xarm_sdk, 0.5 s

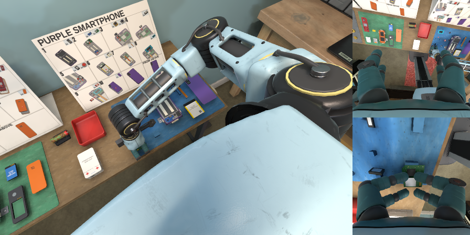R 341 -43 828, 0 8 -100, -100 6 0, 8, tips 19 -12 109, 19 12 109, -19 12 109, -19 -12 109. L 508 172 1317, 0 0 -100, 0 -100 0, 112, tips 19 66 131, 19 -66 131, -19 -66 131, -19 66 131. Base. Head -40 64. Camera 102 -43 1460, 33 -28 -90, -65 -76 0
right.set_servo_cartesian([340.8, -42.6, 828.4, 180.0, 4.9, -93.4])
right.set_gripper_position(63)
right.move_thumb(18.6, -12.0, 108.5)
right.move_index(18.6, 12.4, 108.8)
right.move_middle(-18.6, 12.0, 108.7)
right.move_ring(-18.6, -12.0, 108.7)
left.set_servo_cartesian([508.3, 172.3, 1316.8, -179.9, 0.1, 0.0])
left.set_gripper_position(850)
left.move_thumb(18.6, 66.1, 131.0)
left.move_index(18.6, -66.1, 131.0)
left.move_middle(-18.6, -66.1, 131.0)
left.move_ring(-18.6, 66.1, 131.0)
base.move(0.0, 0.0, 0.0)
head.move(-40.4, 63.9)

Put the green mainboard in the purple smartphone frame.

right.set_servo_cartesian([341.2, -42.3, 827.6, 180.0, 4.9, -93.4])
right.set_gripper_position(2)
right.move_thumb(18.6, -6.9, 106.5)
right.move_index(18.6, 4.2, 105.5)
right.move_middle(-18.6, 3.8, 106.1)
right.move_ring(-18.6, -3.8, 106.1)
base.move(0.2, -0.1, 0.0)
